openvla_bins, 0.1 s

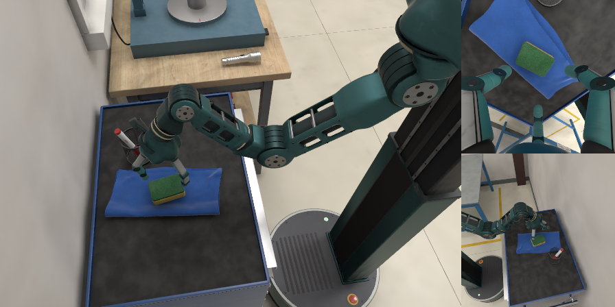R -167 43 926, 0 57 82, 94 -27 19, 101, tips 0 -59 152, 51 29 152, -51 29 152. Camera 927, 0 -57 -82

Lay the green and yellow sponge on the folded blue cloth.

132 125 125 128 128 128 174 128 128 128 128 128 128 128 128 128
